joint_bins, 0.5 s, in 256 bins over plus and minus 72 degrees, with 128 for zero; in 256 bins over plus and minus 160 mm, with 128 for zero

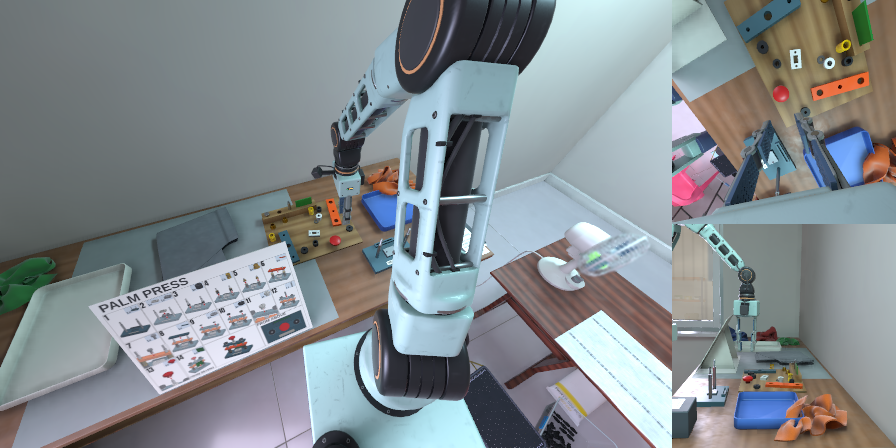R joints 15 26 16 112 -11 43 -82, 476 -14 175, 0 0 -100, 100 -1 0, 40. Torso joints 405. Base. Camera -6 119 736, 62 -13 -78, -21 -98 0

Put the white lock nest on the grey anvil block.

108 143 125 111 125 129 155 73 128 128 128 128
